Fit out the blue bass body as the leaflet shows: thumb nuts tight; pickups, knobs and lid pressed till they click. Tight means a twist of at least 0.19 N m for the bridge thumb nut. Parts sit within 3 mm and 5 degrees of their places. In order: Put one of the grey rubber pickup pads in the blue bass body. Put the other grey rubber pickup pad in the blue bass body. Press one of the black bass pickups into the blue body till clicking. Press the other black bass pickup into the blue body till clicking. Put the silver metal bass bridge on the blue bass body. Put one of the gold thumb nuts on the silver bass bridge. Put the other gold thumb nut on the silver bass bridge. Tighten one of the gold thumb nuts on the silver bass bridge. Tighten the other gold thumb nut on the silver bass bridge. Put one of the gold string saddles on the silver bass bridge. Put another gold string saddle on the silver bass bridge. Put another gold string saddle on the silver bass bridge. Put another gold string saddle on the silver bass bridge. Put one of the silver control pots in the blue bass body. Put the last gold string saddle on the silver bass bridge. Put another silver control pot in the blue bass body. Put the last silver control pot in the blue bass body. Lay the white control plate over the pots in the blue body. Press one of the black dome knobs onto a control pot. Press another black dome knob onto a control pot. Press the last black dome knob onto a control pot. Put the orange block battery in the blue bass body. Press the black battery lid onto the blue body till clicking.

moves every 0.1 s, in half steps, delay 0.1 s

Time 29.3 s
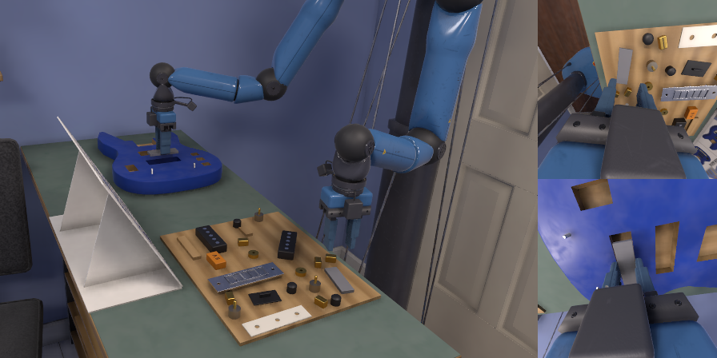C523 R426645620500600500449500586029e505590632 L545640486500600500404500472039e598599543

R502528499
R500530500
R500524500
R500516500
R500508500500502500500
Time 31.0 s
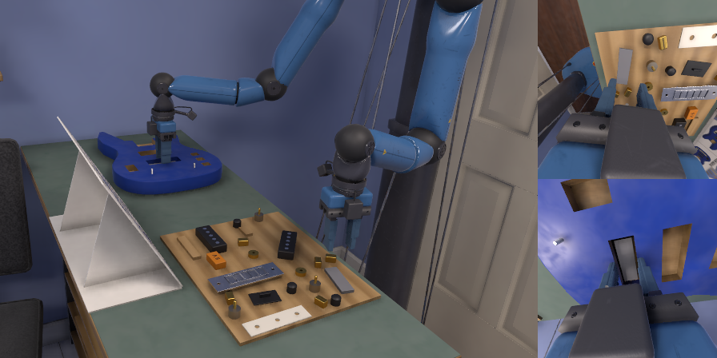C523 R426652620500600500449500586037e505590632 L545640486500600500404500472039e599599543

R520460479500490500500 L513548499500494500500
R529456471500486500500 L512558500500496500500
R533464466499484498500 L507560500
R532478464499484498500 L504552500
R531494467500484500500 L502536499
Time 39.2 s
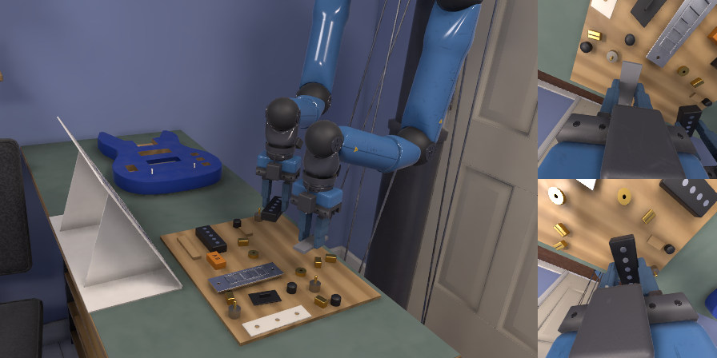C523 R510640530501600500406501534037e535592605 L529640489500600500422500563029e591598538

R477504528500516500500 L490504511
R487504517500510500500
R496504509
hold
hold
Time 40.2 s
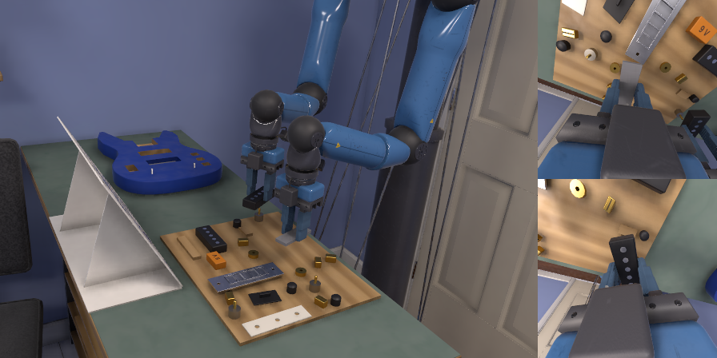C523 R500640543499600501413499549037e532594614 L519640497499600501425499566029e585598540

B512448451
B513443446
B513443446
R504500500 B513445448
B511451453
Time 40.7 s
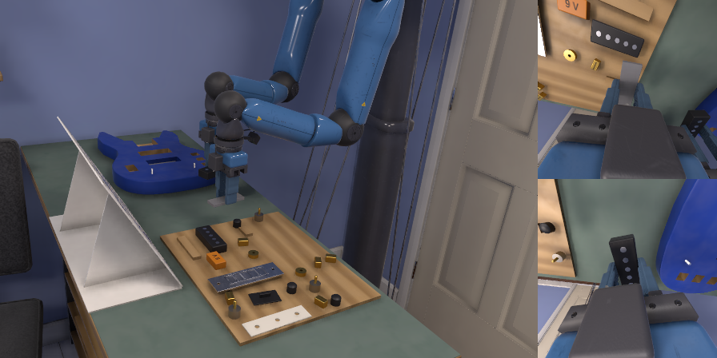C523 R468640586500600500424501565037e515594647 L478640537500600500439500579029e554598564

B509460460
B507471471
B505483484
hold
hold
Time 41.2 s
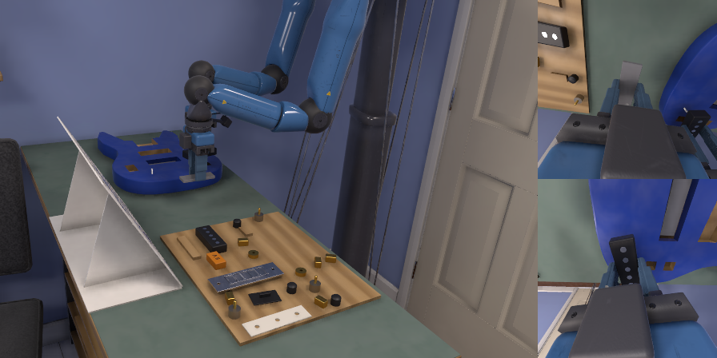C523 R455640614500600499432501573037e508594671 L459640564500600499448501586029e535598584

hold
hold
hold
hold
hold
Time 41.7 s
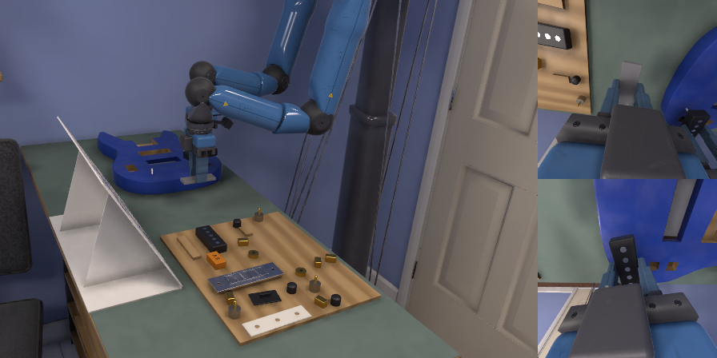C523 R455640612500600500432500573037e508594671 L460640562500600500448500586029e535598584

hold
hold
hold
R499502506 L499502506
R496502517 L492504514
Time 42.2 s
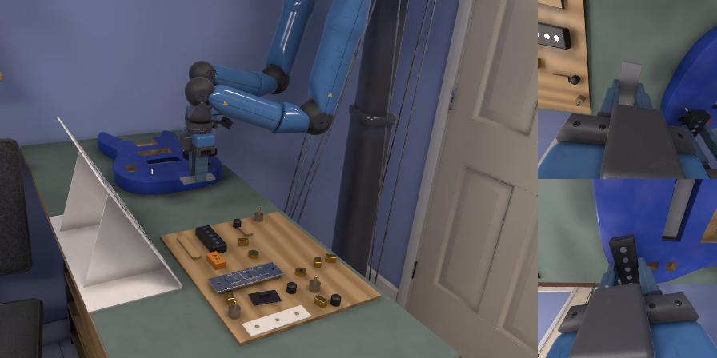C523 R455640612500600500432500573037e508594671 L460640562500600500448500585029e535598584

R490502530500502500500 L483504527
R486504542500504500500 L479502539
R482504555500504500500 L472502550
R480504566500506500500 L464504560
R477502580500506500500 L457504571
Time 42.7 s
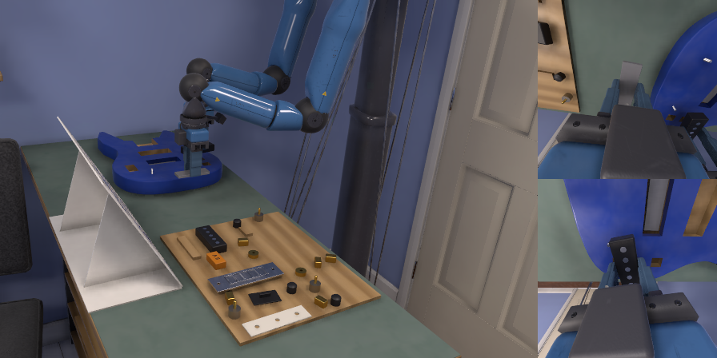C523 R451640625500600499434500575037e510596678 L453640574500600500448500585029e531597585

R472502592500506500500 L452504582
R468504597503508501500 L449502588
R468504597503508501500 L450502590
R468504597500508500500 L449502588
R470502596500508500500 L447502586
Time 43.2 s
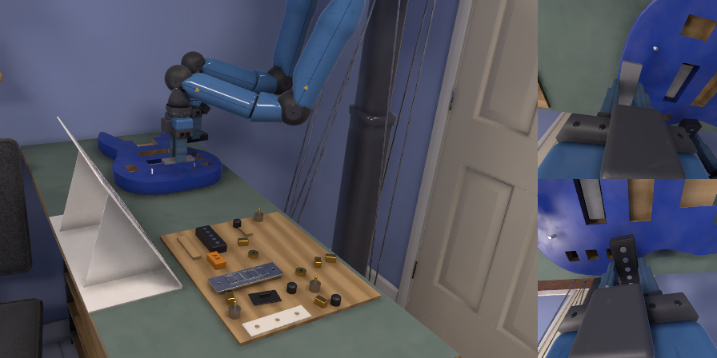C523 R444640649500600499439501579037e512598685 L441640595500600499448501585029e521595590

R470502596503506501500 L449502588
R468502597503506501500 L450504587
R469502594501508502500 L449504585
R470504589501508502500 L451502584
R474504577502506499500 L456502577
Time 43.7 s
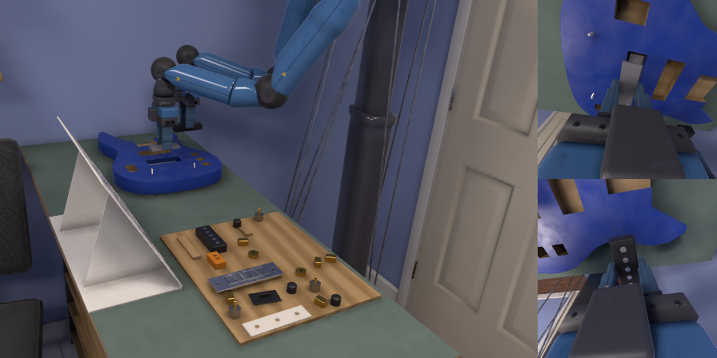C523 R435640675500600499445500583037e512598690 L426640620500600500448500585029e505587599

R479502562502504499500 L461504566
R484502547501504502500 L469512552
R489502535 L476516538
R494502520 L485516526
R498502508 L491514515
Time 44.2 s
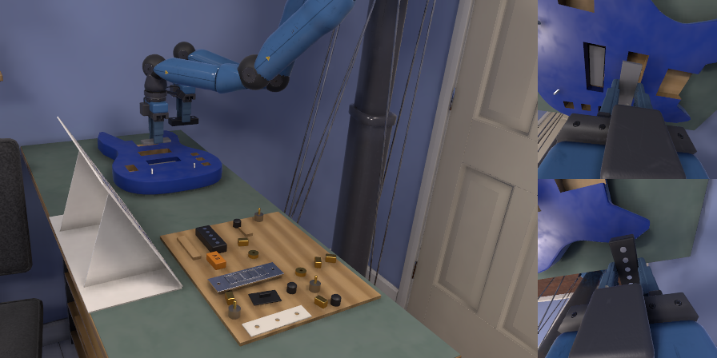C523 R430640690500600500448500585037e509597693 L417643636500600500448500585029e492575609

R499502503 L497512507
L499508503
L502508499
hold
hold
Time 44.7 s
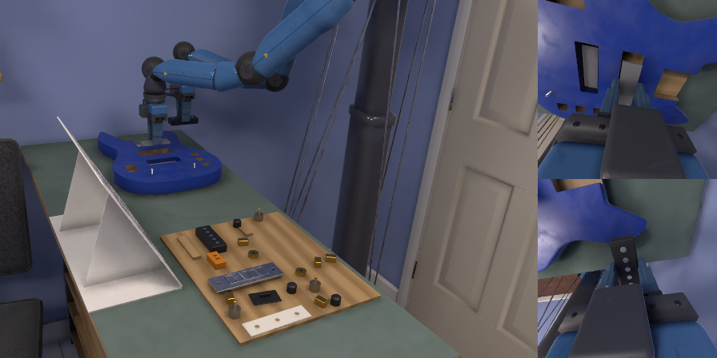C523 R430640690500600500448500585037e509597693 L416644636500600500448500585029e491574610

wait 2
L499516503
L499530503
L499532503
L498530501
L500524500
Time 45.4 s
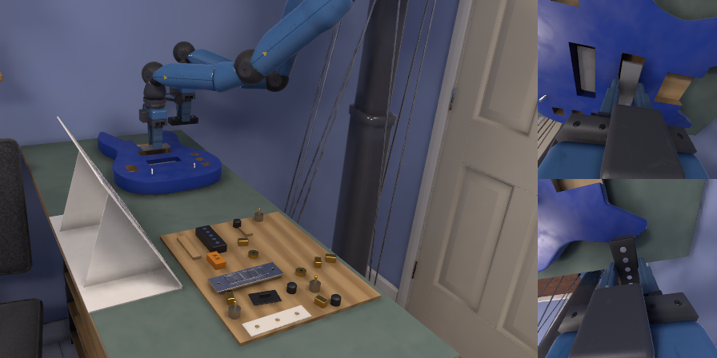C523 R430640690500600500448500585037e509597693 L416649637500600500448500585029e490573610

L502516499
L500508500
hold
L502504499
hold
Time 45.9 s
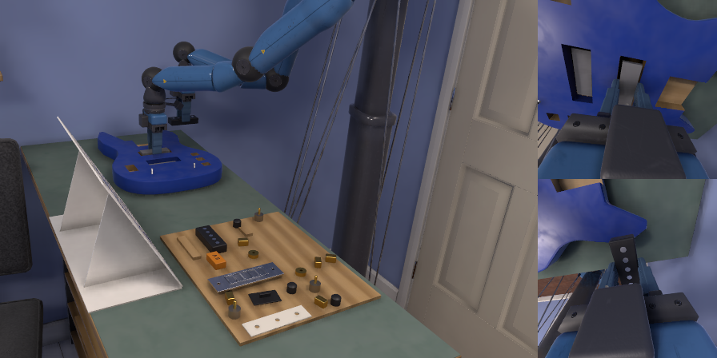C523 R430640690500600500448500585037e509597693 L416652637500600500448500586029e488572611

L500504500500500500515
L500504500500500500508
hold
hold
R501502497 L502502499
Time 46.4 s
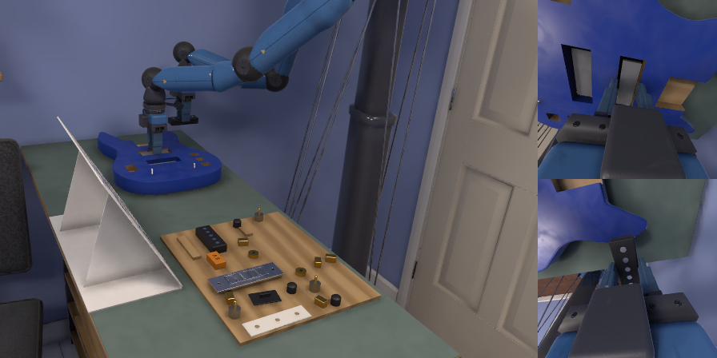C523 R430640690500600500448500585037e509597693 L416652637500600500448500586044e488572611

R500502493 L503494493
R499502484 L505482485500502500522
R500502469 L507468470500504500500
R498502454 L510458456500504500500
R497502438 L514462439500506500500
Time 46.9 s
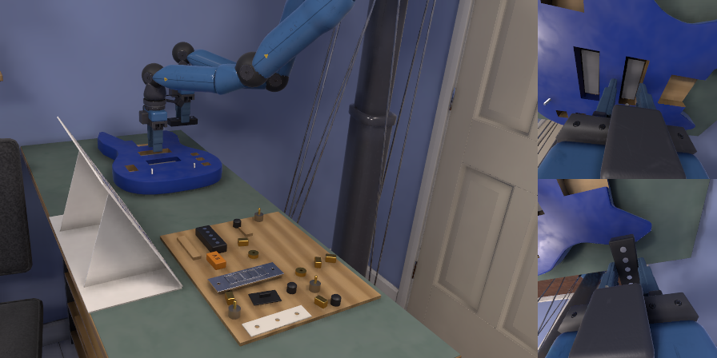C523 R430640687500600500448500585037e508597692 L417647633500600500449500586037e492576608

R497502422 L518470423500508500500
R497502408 L522484409500510500500
R496502399 L524498401499512498500
R494502395499502498500 L526504397499512498500
R493502394 L525504395500512500500
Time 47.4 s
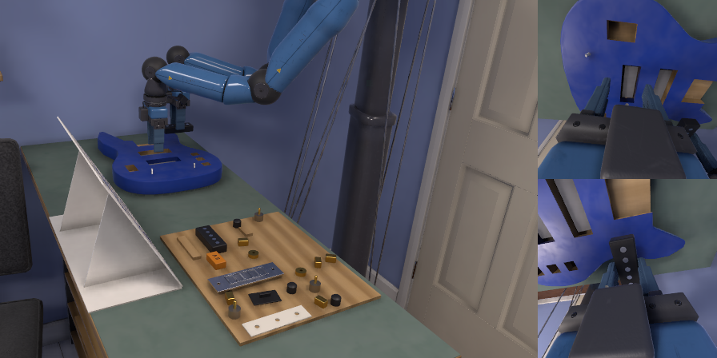C523 R429640661500600501448500585037e503595685 L423640609500600500458500591059e503586595

R495502393498500501500 L525504395500512500500
R496502394 L526504397499512498500
R496502402 L524504398499510498500
R495502412 L523502396500510500500
R497502427 L526504397498512501500
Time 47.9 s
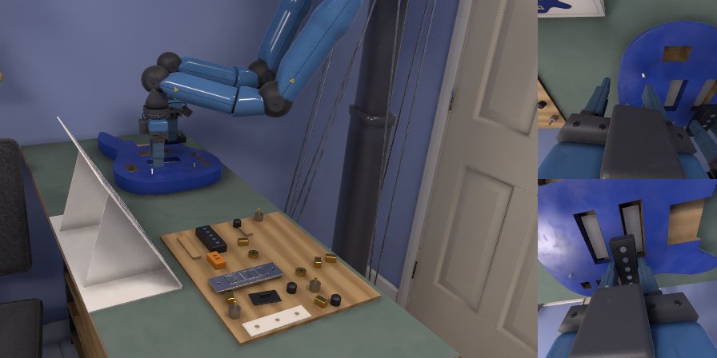C523 R427640633500600500448500586037e494590673 L429640580500600501468499595059e509590584

R497502441 L524504401497512499500
R497506457 L522504409499510498500
R499510472 L519502420500508500500
R500508488 L517502436498506501500
R500504496 L512502450497506499500
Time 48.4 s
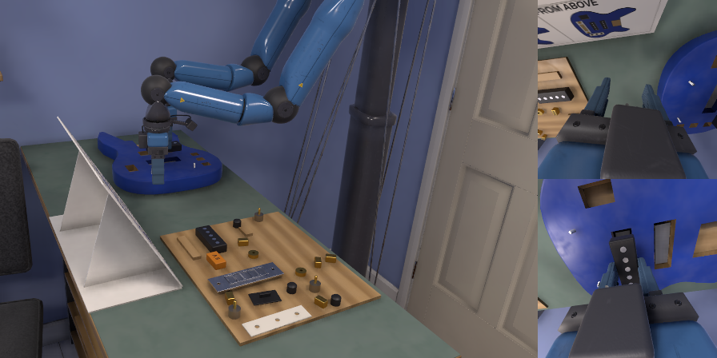C523 R427641620500600500448500586037e491587667 L435640555500600501478499597059e512590576

R500502500 L508504467
L505504481500502500500
R501506502
R500508500 L502502499
R500506500
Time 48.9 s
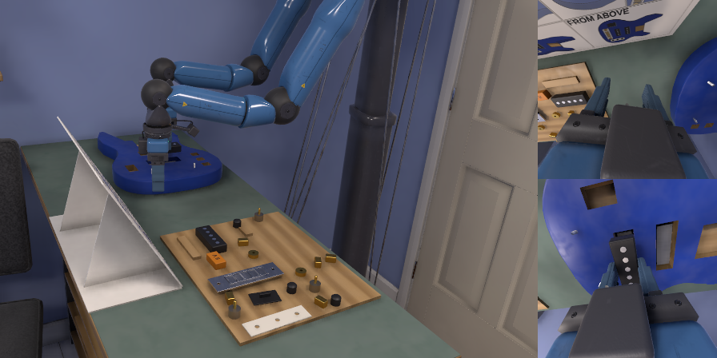C523 R427642620500600500448500586037e491587667 L437640548500600501480499598059e512590575

R500504500
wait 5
R501502502
hold
hold
hold
R500514500500502500500
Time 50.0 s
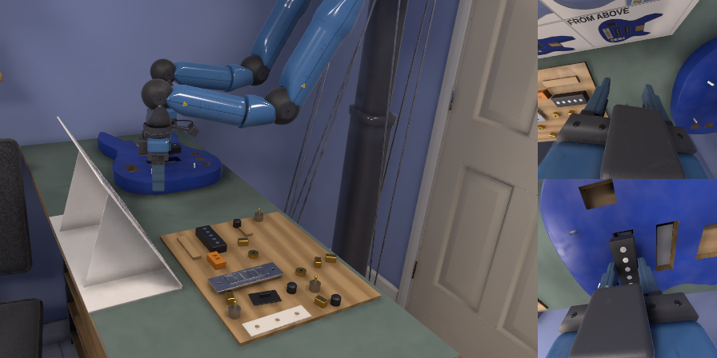C523 R426642620500600500448500586037e491587667 L437640548500600501480499598059e512590575

R499524503
R499528503
R500528500
R502524499
R500516500
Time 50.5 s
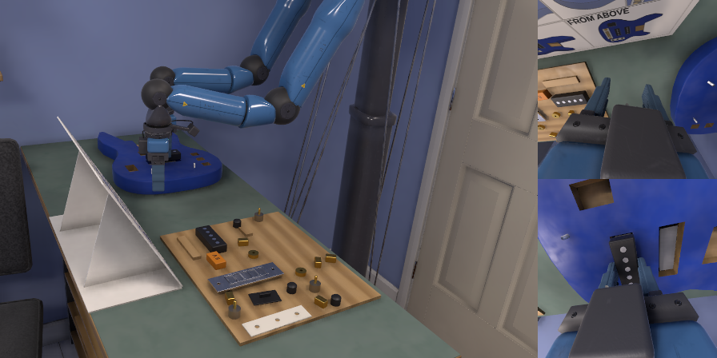C523 R426648620500600500449500586037e491587667 L437640548500600501480499598059e512590575

R500508500
hold
hold
R501512502
R501520502
R501522502
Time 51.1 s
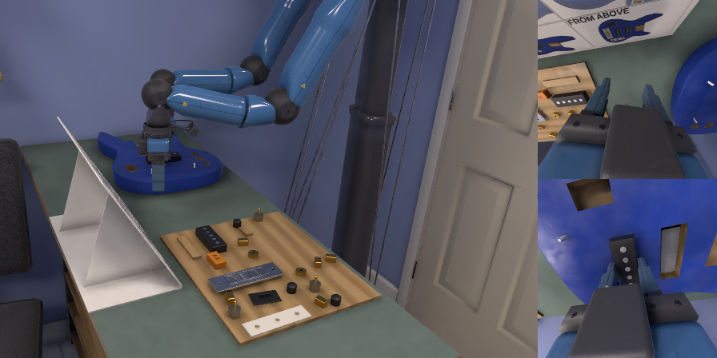C523 R426650620500600500449500586037e491587667 L437640548500600501480499598059e512590575

R500518500
R498518501
hold
hold
hold
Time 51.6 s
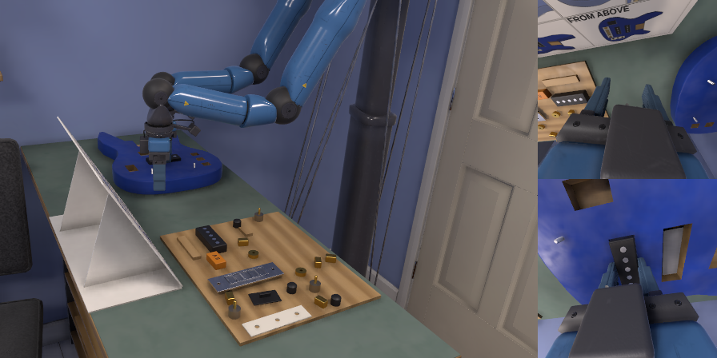C523 R426652620500600500449500586037e490586666 L438640548500600500480499598059e512590575

R499512503
R499504503
R499500503 L497504499
R500498500
hold
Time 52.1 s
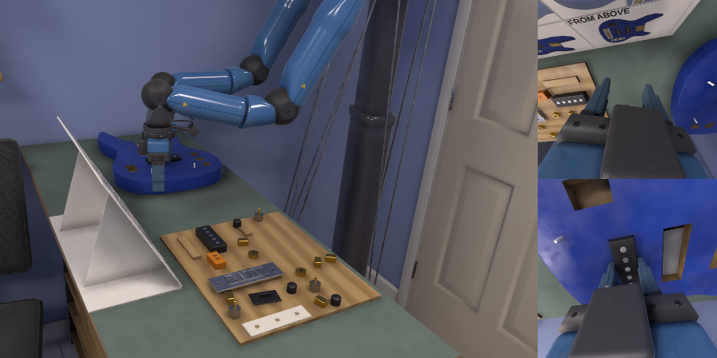C523 R426652620500600500449500586037e491587667 L437640548500600501480499598059e512590574

hold
R498498501500500500514
R498498501500500500508
hold
hold
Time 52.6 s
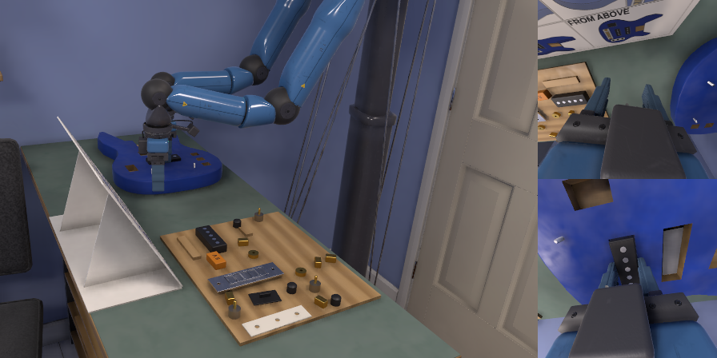C523 R426652620500600500449500586040e491587667 L437640548500600501480499598059e512590574

R504500502500500500500
R503490501
R503476493500498500500
R506462482500492500500
R508460467500486500500
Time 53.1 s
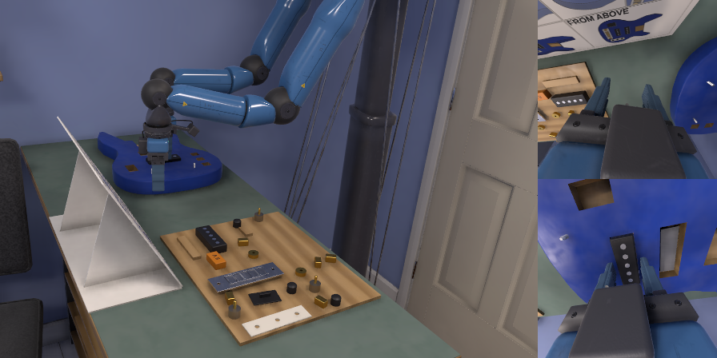C523 R426646619500600500448500585045e491587666 L437640548500600501480499598059e512590575

R512468450500482500500
R517482440500476500500
R517494433500472500500
R517502436500474500500
R514504442500478500500
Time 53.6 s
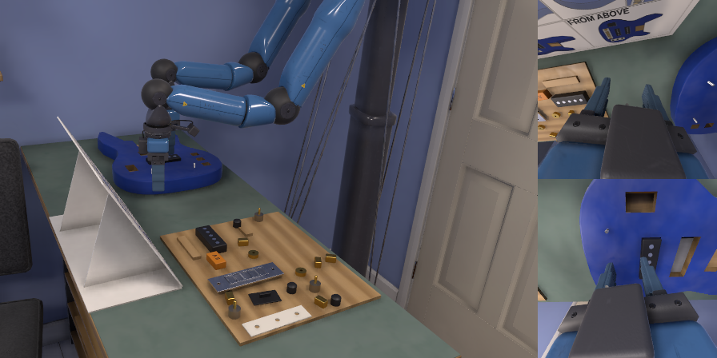C523 R430640606500600500433500574045e489583659 L437640548500600501480499598059e512590575

R512504455500482500500
R508502471500488500500
R503502486
R501502494
hold
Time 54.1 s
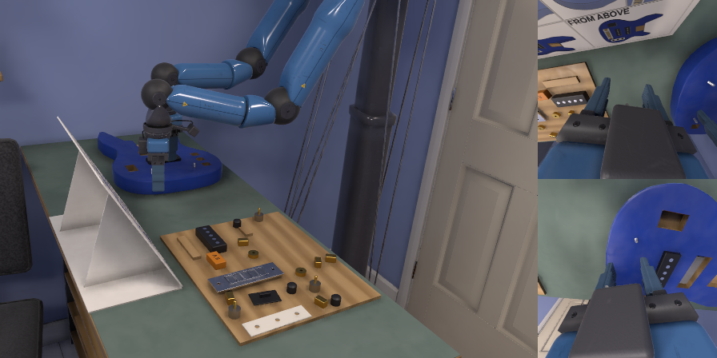C523 R432640595500600500423500564045e488579652 L437640548500600501480499598059e512590575

hold
B500502503
R500504500500498500500 B499510512
B498521525
B498532536
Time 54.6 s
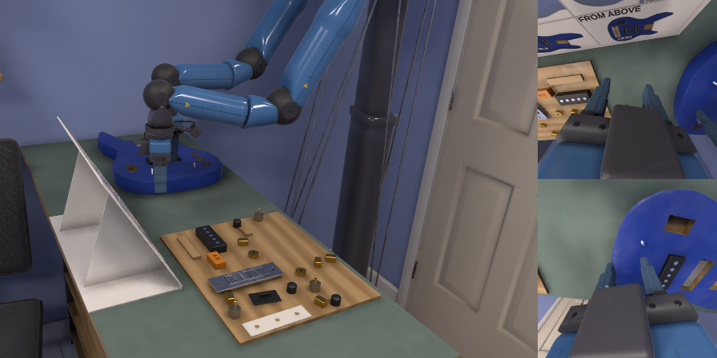C523 R434640590500600499421500561045e488579649 L440640543500600500478500597059e513590572

B497540545
B495546552
B495547555
B495546554
B495542549
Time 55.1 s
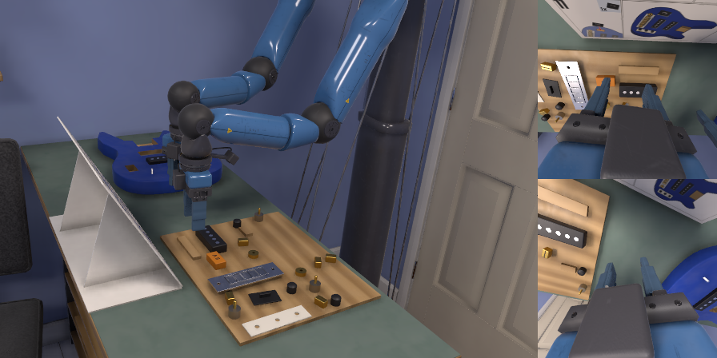C523 R455640543500600500411500545045e496579616 L470640498500600501460499592059e534590544

B496536542
B498527533
B499517521
hold
hold
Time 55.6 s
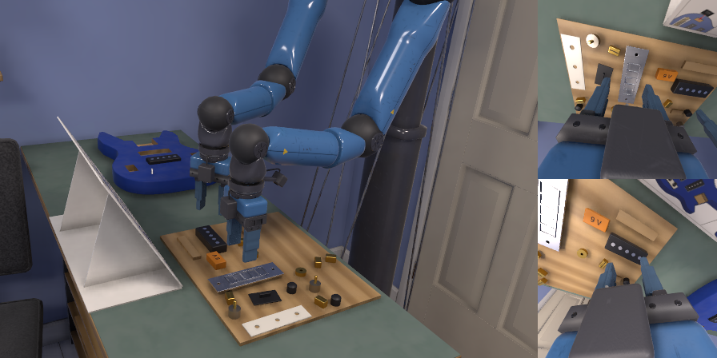C523 R475640516499600501406499534045e507579590 L494640474499600501449499586059e555590525

hold
hold
hold
hold
hold
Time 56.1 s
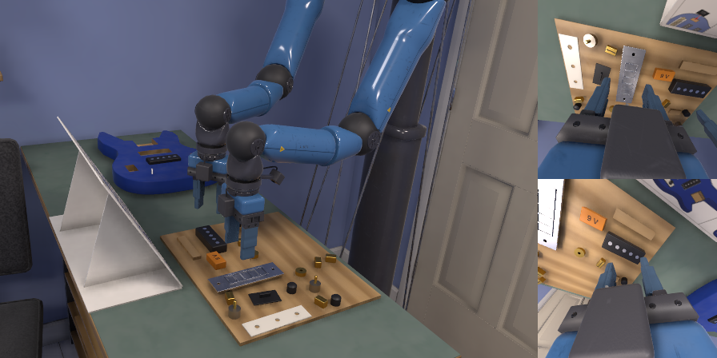C523 R473640518500600500406500534045e507579591 L493640476500600500449500586059e555590525

hold
hold
R498502504500498500500 L498500504
R499502503500492500500
R502504499500482500500
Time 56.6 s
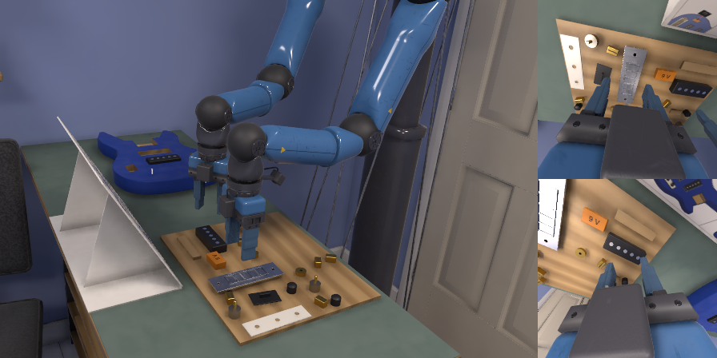C523 R473640518500600500405500532045e507579590 L493640475500600500449500586059e555590525

R503508498500464500500
R502514499500446500500
R500528500500436500500
R500542500500432500500
R500550500500434500500
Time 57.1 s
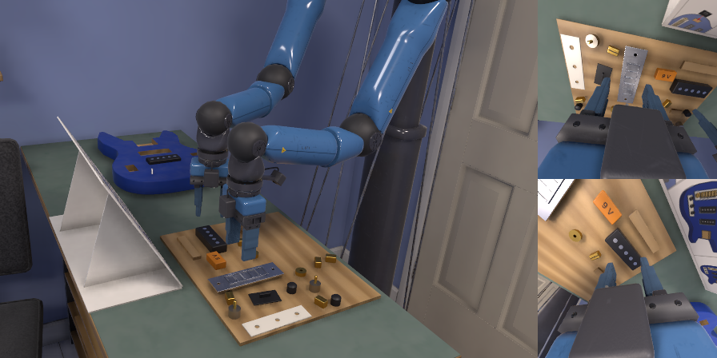C523 R474645517500600500402500481045e507578590 L493640475500600501449499586059e555590525

R501552502500442500500
R500540500498458501500
R500526500498474501500
R500514500500488500500
R500508500
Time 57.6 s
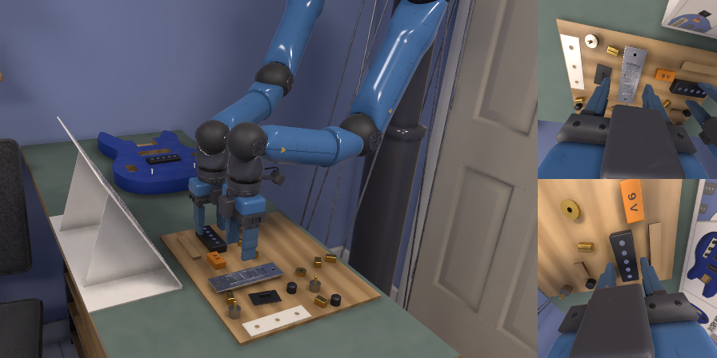C523 R474654518500600500414500448045e506577589 L493640475500600501449499586059e555590525

hold
hold
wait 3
R503504498
hold
hold
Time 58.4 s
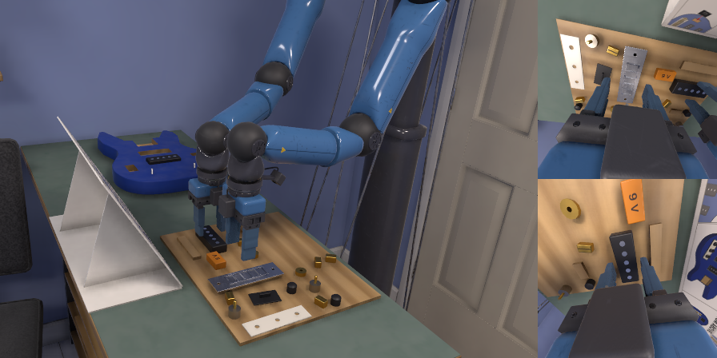C523 R474654517500600500414500448045e506577588 L493640475500600501449499586059e555590525

hold
R503514498
R505526497
R504526500
R502518499
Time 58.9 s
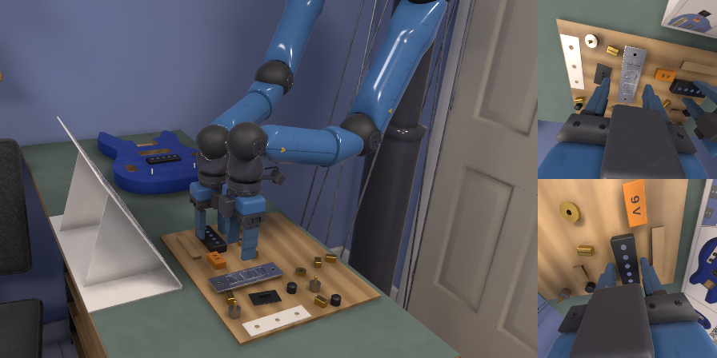C523 R475657517500600500414500448045e506576587 L493640475500600500449499586059e555590525

hold
hold
R501504502500500500479
hold
hold
hold
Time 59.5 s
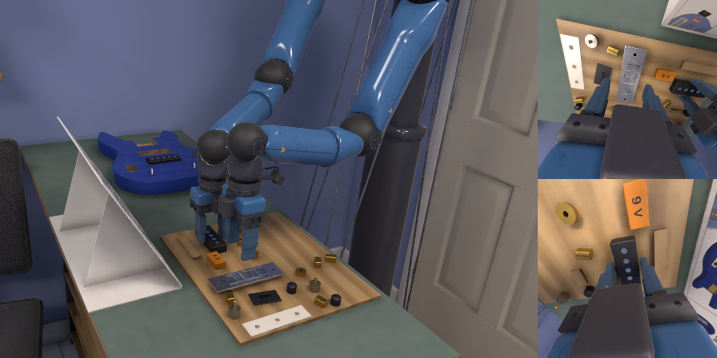C523 R475658517500600500414500448045e506575586 L493640475500600500449499586059e555590525

hold
hold
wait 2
R500494500 L502514503
R499480503 L507524507
R498460504500502500500 L511540514
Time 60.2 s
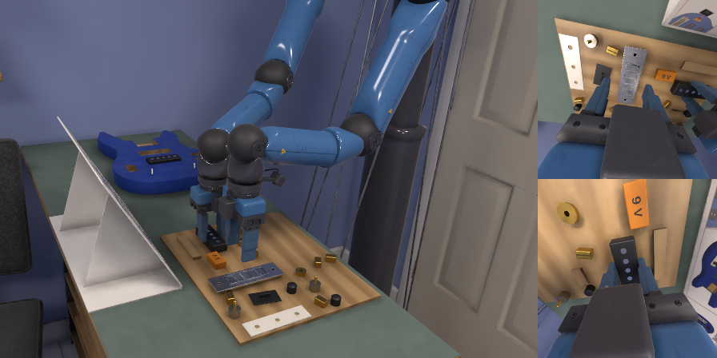C523 R475657517500600500414500448037e506575586 L493641476500600501449499586059e555590525

R496442509500504500500 L517552520
R490438522500508500500 L517556520
R485444533500512500500 L513552518
R480462540500516500500 L507536512
R478482544500516500500 L504520507
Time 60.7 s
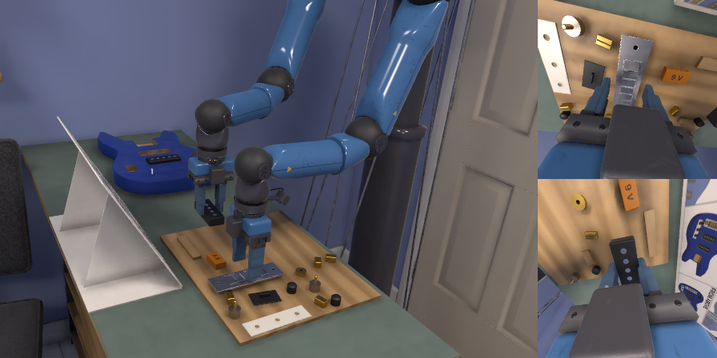C523 R472641522500600499411499455037e507581594 L497654480500600501449499586059e560593529

R478496544502516499500 L502510503
R480500540502516499500
R486502530500512500500
R491504520501506502500
R496502509 L502504499
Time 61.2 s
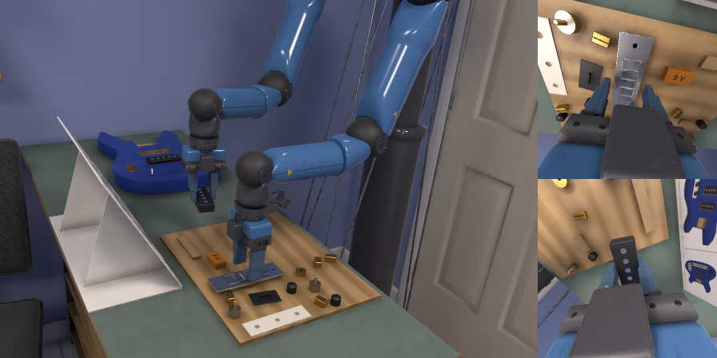C523 R467640533500600500405500467037e507586602 L497655481500600501449499586059e560593530

R501502502500502500500
hold
hold
hold
L498516501
L498526501500498500500
